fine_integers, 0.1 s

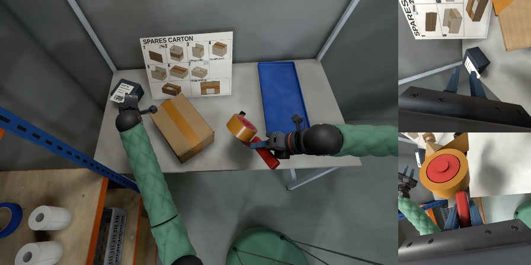R 543 -116 204, 52 43 -74, -39 -64 -66, 22. L 1006 173 181, 85 -23 -48, -34 46 -82, 24. Base. Camera 414 157 845, 40 -19 -90, -52 -85 -6
54297,-11557,20450,-23424,7625,-5114,2186,100588,17312,18090,-9955,19618,-8700,2400,0,0,0

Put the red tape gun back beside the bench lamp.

55496,-12257,19313,-24089,7333,-5890,128,102946,18901,17014,-10616,18307,-9149,2400,0,-2,0
